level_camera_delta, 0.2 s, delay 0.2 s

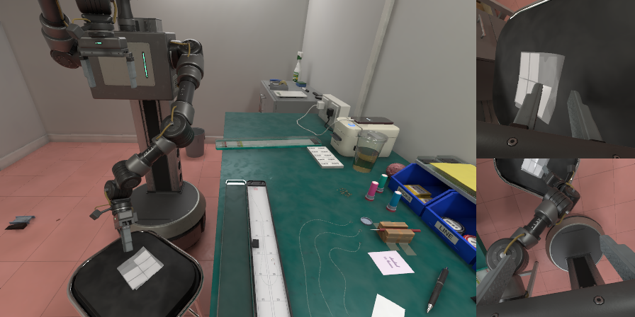R -367 132 691, 0 100 0, -100 0 -3, 110. L -363 653 535, 28 72 -63, -54 67 51, 34. Camera 1182, 1 48 88, 100 -3 0

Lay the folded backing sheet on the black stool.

L480436519500500500500
